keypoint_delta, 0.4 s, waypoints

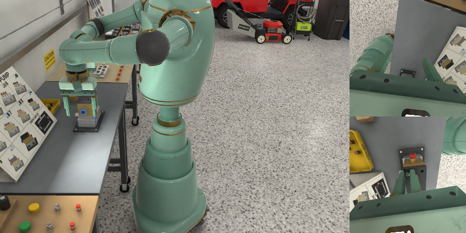R -390 559 1260, 0 100 -1, 99 1 15, 13. L -301 497 900, 0 100 0, -100 0 -4, 77. Base. Camera 1567, 2 49 87, 100 -4 0

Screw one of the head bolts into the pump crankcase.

R501499501489501501510501499 L500500501500501500500501500 B500500499
